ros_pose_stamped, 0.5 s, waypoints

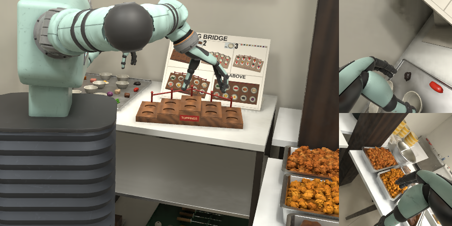R 390 -209 284, 0 0 -100, 100 0 0, 81, tips 13 -10 103, 18 89 104, 3 89 105. L 205 680 117, 0 -1 -100, -53 -85 0, 72, tips 13 3 104, 18 -82 105, 4 -82 105. Base. Camera 188 -1416 641, 9 94 -33, 100 -8 4
right_pose: {position: {x: 0.3895, y: -0.2094, z: 0.2839}, orientation: {x: -0.707, y: -0.707, z: 0.001, w: 0.001}}
right_gripper: {position: 0.0806}
right_thumb: {thumb_x: 0.0126, thumb_y: -0.0103, thumb_z: 0.1033}
right_index: {index_x: 0.0178, index_y: 0.0890, index_z: 0.1043}
right_middle: {middle_x: 0.0034, middle_y: 0.0895, middle_z: 0.1053}
left_pose: {position: {x: 0.2049, y: 0.6801, z: 0.1169}, orientation: {x: 0.961, y: -0.278, z: 0.003, w: 0.003}}
left_gripper: {position: 0.0720}
left_thumb: {thumb_x: 0.0128, thumb_y: 0.0031, thumb_z: 0.1043}
left_index: {index_x: 0.0177, index_y: -0.0815, index_z: 0.1051}
left_middle: {middle_x: 0.0035, middle_y: -0.0817, middle_z: 0.1052}
base: {forward: 0.0000, left: 0.0000, turn_left: 0.000}

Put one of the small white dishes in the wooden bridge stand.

right_pose: {position: {x: 0.3894, y: -0.2094, z: 0.2839}, orientation: {x: -0.707, y: -0.707, z: 0.000, w: 0.000}}
left_pose: {position: {x: 0.1795, y: 0.7006, z: 0.0693}, orientation: {x: 0.968, y: -0.250, z: 0.001, w: -0.001}}
left_gripper: {position: 0.0721}
left_thumb: {thumb_x: 0.0130, thumb_y: 0.0033, thumb_z: 0.1043}
left_index: {index_x: 0.0177, index_y: -0.0816, index_z: 0.1051}
left_middle: {middle_x: 0.0035, middle_y: -0.0818, middle_z: 0.1052}
base: {forward: 0.0000, left: 0.0000, turn_left: -0.001}
